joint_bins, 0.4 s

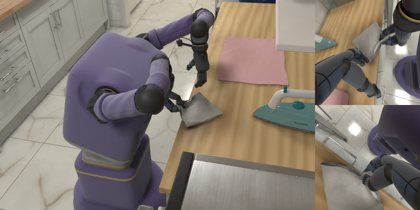R joints 143 29 -92 138 105 -84 -71, 418 -120 914, 81 -3 -58, -58 2 -82, 0, tips 17 35 103, 26 48 105, 7 48 105. L joints 132 19 -79 102 112 -91 43, 440 17 977, -35 25 -90, -61 67 42, 75, tips 17 5 106, 26 -85 107, 7 -85 107. Torso joints 128. Camera 656 -1144 1730, -25 76 -61, 96 27 -6

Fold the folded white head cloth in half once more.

129 125 127 133 123 129 136 0 127 124 130 128 131 130 128 130 129 128 128 128 128 128 128 128 231 128 128 128 128 128 128 128 128 128 128
